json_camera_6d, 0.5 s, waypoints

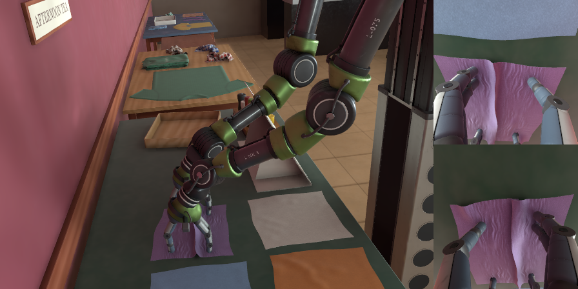R -81 204 1282, 7 90 42, 100 -7 0, 81, tips 0 -44 150, 12 55 151, -12 53 151. L -78 278 1123, 6 90 43, -100 7 1, 86, tips 0 48 151, 12 -55 151, -12 -55 151. Base. Camera 743, -7 -90 -42
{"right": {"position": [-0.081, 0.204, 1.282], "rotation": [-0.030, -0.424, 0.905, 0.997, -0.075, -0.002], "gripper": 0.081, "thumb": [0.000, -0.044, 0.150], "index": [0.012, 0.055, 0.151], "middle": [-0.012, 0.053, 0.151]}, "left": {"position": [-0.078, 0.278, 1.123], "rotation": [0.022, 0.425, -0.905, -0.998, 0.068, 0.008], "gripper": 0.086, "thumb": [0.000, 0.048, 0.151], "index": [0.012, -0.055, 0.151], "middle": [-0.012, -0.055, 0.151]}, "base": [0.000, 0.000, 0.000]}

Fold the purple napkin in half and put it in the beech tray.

{"right": {"position": [-0.079, 0.209, 1.285], "rotation": [-0.039, -0.425, 0.904, 0.997, -0.081, 0.005], "gripper": 0.078, "thumb": [0.000, -0.050, 0.148], "index": [0.012, 0.052, 0.148], "middle": [-0.012, 0.052, 0.148]}, "left": {"position": [-0.075, 0.283, 1.125], "rotation": [0.028, 0.424, -0.905, -0.998, 0.070, 0.003], "gripper": 0.057, "thumb": [0.000, 0.034, 0.145], "index": [0.012, -0.037, 0.147], "middle": [-0.012, -0.037, 0.146]}, "base": [0.000, 0.000, 0.000]}
